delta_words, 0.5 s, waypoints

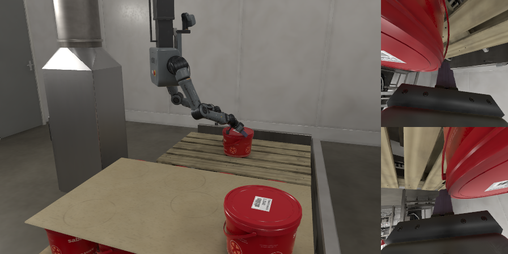R 446 756 2247, 68 71 19, -28 1 96, 0. L 367 755 2516, 67 71 21, -29 -1 96, 0. Base. Camera 1412, 0 29 96, 100 0 0

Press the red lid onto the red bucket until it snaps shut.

R left 2 up 3 away 6 ccw 1 open 1 L right 1 up 3 near 7 cw 1 B500500500
